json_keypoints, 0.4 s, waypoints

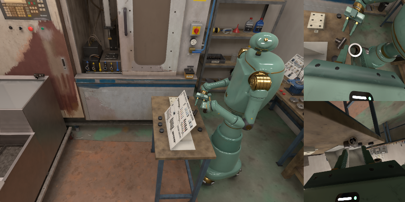R 347 -31 917, 26 80 -54, -95 31 0, 43. L 298 136 1049, 1 -77 -63, -100 -1 -1, 37. Base. Camera 548 1391 1991, 13 -78 -61, -98 -19 3
{"right": {"points": [314.8, -127.3, 981.5, 376.5, -41.3, 916.7, 316.7, -21.5, 916.7]}, "left": {"points": [296.9, 228.8, 1125.1, 269.8, 135.7, 1048.7, 326.8, 136.2, 1049.2]}, "base": [0.0, 0.0, 0.000]}

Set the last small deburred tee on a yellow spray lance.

{"right": {"points": [317.0, -119.6, 967.4, 379.0, -33.9, 902.5, 319.2, -13.9, 902.4]}, "left": {"points": [296.3, 231.2, 1125.7, 287.6, 137.2, 1051.0, 308.0, 137.6, 1050.9]}, "base": [0.0, -0.1, 0.000]}
